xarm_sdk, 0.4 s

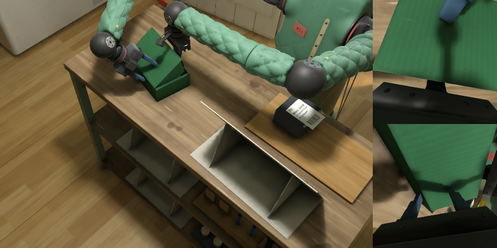R 770 -298 93, -56 39 -73, -74 15 65, 66. L 637 -276 87, -1 1 -100, -21 -98 0, 0. Camera 1406 545 1218, -41 -41 -81, -71 70 1
right.set_servo_cartesian([770.1, -298.1, 93.3, 138.1, 11.5, -111.8])
right.set_gripper_position(509)
left.set_servo_cartesian([637.1, -276.0, 86.9, -179.8, 0.4, -11.9])
left.set_gripper_position(0)

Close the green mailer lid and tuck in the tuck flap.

right.set_servo_cartesian([767.4, -296.8, 89.7, 143.8, 12.2, -110.6])
right.set_gripper_position(491)
left.set_servo_cartesian([638.9, -275.9, 85.8, -180.0, -5.7, -11.7])
left.set_gripper_position(2)
